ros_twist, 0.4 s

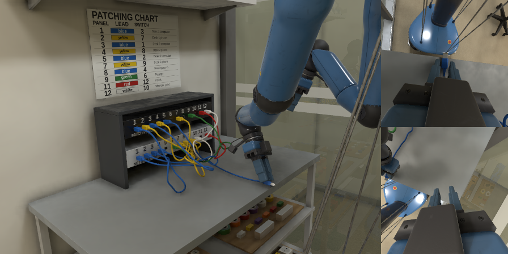R 387 -342 219, 39 8 -92, 57 -81 17, 24. L 337 -86 23, -51 24 -83, 6 97 25, 24. Base. Camera -140 761 437, 67 -70 -24, -73 -69 -4

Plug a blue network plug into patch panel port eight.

right_twist: {linear: {x: 0.000, y: 0.000, z: 0.000}, angular: {x: 0.00, y: 0.00, z: 0.00}}
right_gripper: {position: 0.024}
left_twist: {linear: {x: -0.001, y: 0.001, z: -0.001}, angular: {x: 0.00, y: 0.00, z: 0.00}}
left_gripper: {position: 0.000}
cmd_vel: {linear: {x: 0.000, y: 0.000}, angular: {z: 0.000}}
